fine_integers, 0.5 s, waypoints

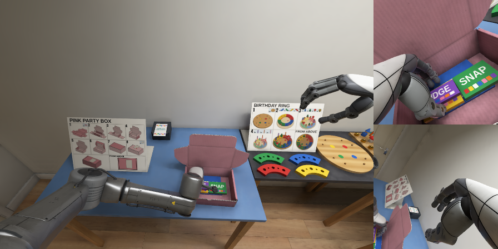R 487 -353 1329, 27 39 -88, 50 72 47, 48, tips 13 19 134, 25 83 135, 7 83 135, -11 84 131. L 534 -68 845, 1 -12 -99, -100 9 -2, 47, tips 13 -19 134, 25 -83 136, 7 -82 135, -11 -83 132. Base. Head 0 41. Camera 139 -3 1591, 75 0 -66, 0 -100 0
48671,-35343,132891,8698,27774,6959,4786,1339,1893,13394,2481,8300,13539,676,8297,13531,-1088,8425,13103,53447,-6784,84534,20675,-22612,1462,4733,1332,-1878,13439,2517,-8256,13581,670,-8207,13534,-1132,-8319,13167,0,0,0,13,7219

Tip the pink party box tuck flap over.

48664,-35351,132895,8693,27772,6944,4809,1370,1899,13414,2484,8328,13537,679,8291,13534,-1092,8443,13101,53283,-6049,92216,20686,-22836,1763,4730,1305,-1822,13438,2513,-8263,13579,667,-8215,13530,-1128,-8364,13161,5,-15,2,22,7219
